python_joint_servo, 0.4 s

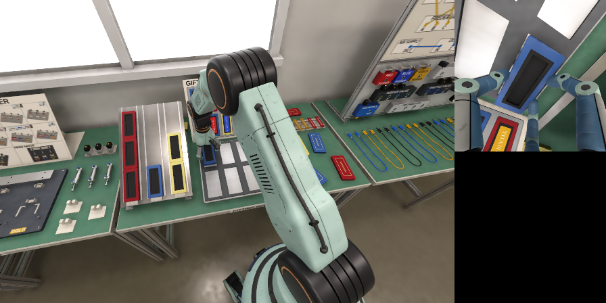R joints 5 41 90 1 42 -73, 537 -48 863, 0 0 -100, 39 92 0, 57, tips 0 -43 147, 25 21 145, -26 22 145. Torso joints 280. Base. Head -34 51. Camera 36 168 1525, 53 -35 -77, -55 -83 0
arm.servo_j([0.086, 0.712, 1.566, 0.016, 0.734, -1.268])
arm.gripper.move(0.057)
arm.move_thumb(0.000, -0.043, 0.147)
arm.move_index(0.025, 0.021, 0.145)
arm.move_middle(-0.026, 0.022, 0.145)
torso.move(0.280)
base.move(0.000, 0.000, 0.000)
head.move(-0.588, 0.886)

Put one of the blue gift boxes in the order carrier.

arm.servo_j([0.088, 0.734, 1.565, 0.017, 0.711, -1.270])
arm.gripper.move(0.043)
arm.move_thumb(0.000, -0.026, 0.143)
arm.move_index(0.020, 0.012, 0.142)
arm.move_middle(-0.021, 0.012, 0.142)
